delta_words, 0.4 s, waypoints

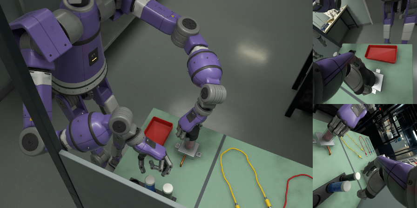R 3 930 476, -3 92 -40, 100 0 -7, 52, tips 15 13 124, 24 81 125, 6 81 125, -10 40 66. L 151 989 681, 24 97 10, 90 -26 35, 52, tips 13 -14 124, 21 -81 125, 4 -82 125, -12 -75 122. Base. Camera 1137, 1 77 64, 100 -1 0

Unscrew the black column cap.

R right 0 tipaway 0 open 1t500500500i500500500m501500500r500500501 L left 4 near 3 ccw 55 close 15t505467492i499519497m501515497r500500500 B500500500
